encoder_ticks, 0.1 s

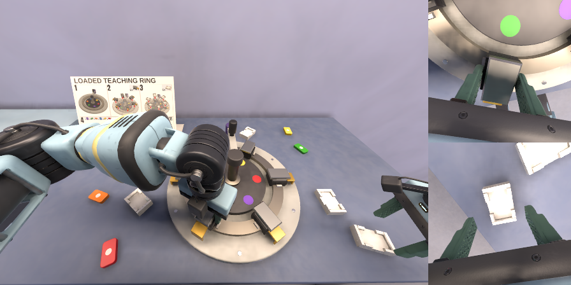R joints 143 95 -109 135 -88 94 -34, 326 -411 76, 0 0 -100, 96 -27 -1, 72. L joints 118 17 -84 119 -89 96 72, 367 15 83, 0 0 -100, -49 -87 0, 47. Torso joints 360. Base. Head 0 41. Camera 215 0 448, 75 0 -66, 0 -100 0
3680,3133,809,3584,1043,3122,1659,72,3391,2239,1092,3397,1031,3138,2872,47,360,0,0,2048,2049,2519

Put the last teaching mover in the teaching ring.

3644,3135,786,3583,1004,3079,1654,72,3381,2239,1082,3401,1017,3132,2874,38,360,0,0,2048,2050,2519
